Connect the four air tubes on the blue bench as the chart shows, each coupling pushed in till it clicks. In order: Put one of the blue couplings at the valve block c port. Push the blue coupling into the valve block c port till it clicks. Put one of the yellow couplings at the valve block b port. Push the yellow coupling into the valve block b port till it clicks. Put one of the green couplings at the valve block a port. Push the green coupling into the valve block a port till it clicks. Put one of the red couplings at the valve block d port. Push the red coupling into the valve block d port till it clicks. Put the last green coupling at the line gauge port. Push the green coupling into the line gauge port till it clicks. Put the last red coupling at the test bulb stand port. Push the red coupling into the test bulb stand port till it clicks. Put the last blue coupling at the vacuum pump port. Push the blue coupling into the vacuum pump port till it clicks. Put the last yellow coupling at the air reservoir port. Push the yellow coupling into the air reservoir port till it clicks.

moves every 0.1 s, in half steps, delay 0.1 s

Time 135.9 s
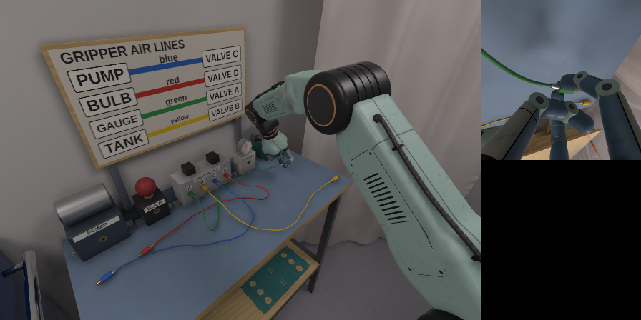C533 R533620432536592517583460539019t500528601i512502642m488502642e540530348

R493488497499464502500
R493488497500464500500
R493486497500462500500
R493488497500462500500
R492488499500464500500
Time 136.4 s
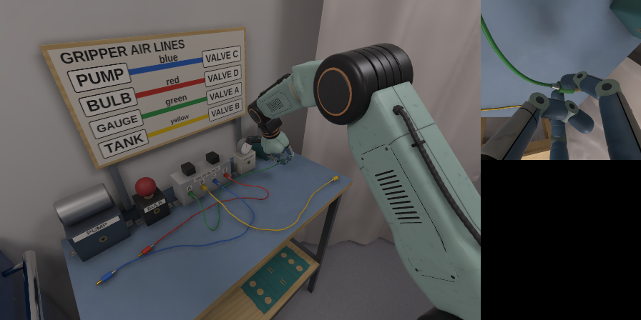C533 R531616432528592528565461566019t500528601i512502642m488502642e541523342

R490488498499464502500
R490490498499464502500
R490488498502464501500
R490490498502462501500
R490490498499462502500
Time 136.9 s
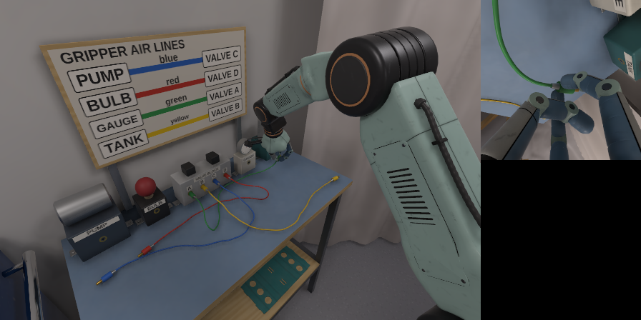C533 R528613432517592536539460583019t500528601i512502642m488502642e544518337

R492490499499462502500
R489490500500464500500
R489492500500464500500
R489492500500462500500
R489492500500462500500
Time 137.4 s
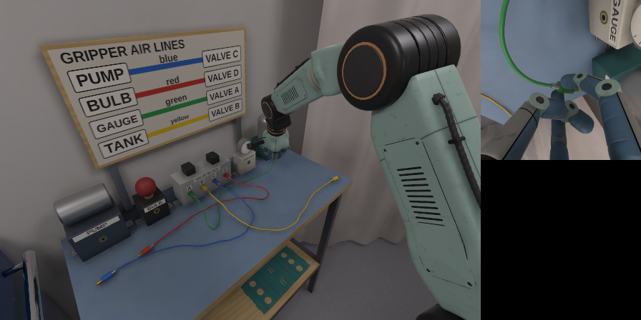C533 R525611431503592539508461592019t500528601i512502642m488502642e546514334

R487492499499464502500
R487494501499464502500
R488494502500462500500
R488494502500462500500
R487494501499462502500
